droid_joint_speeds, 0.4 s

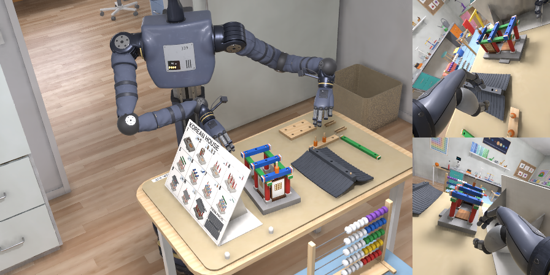R joints 49 2 -110 112 -16 -88 112, 329 171 120, 26 40 -88, 92 17 34, 31, tips 15 24 124, 24 70 126, 6 70 126, -10 40 66, -21 39 60. L joints -38 39 59 109 82 -81 -43, 285 543 183, 0 -1 -100, -94 33 -1, 30, tips 15 -25 124, 24 -69 126, 6 -69 125, -10 -40 66, -21 -39 60. Torso joints 752. Base. Camera 1990 133 1263, -84 -3 -55, 3 100 -9

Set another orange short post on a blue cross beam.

[0.00, 0.00, 0.00, 0.00, 0.00, 0.00, 0.00, 0.67, 0.000, 0.000, 0.000, 0.000, 0.000, 0.000, 0.000, 0.000, 0.000, 0.000, 0.000, 0.000, 0.000, 0.000, 0.000, -0.12, -0.35, 0.17, -0.09, -0.16, 0.16, -0.08, 0.69, 0.000, 0.000, 0.000, 0.000, 0.000, 0.000, 0.000, 0.000, 0.000, 0.000, 0.000, 0.000, 0.000, 0.000, 0.000, 0.000, 0.000, 0.000, 0.000]
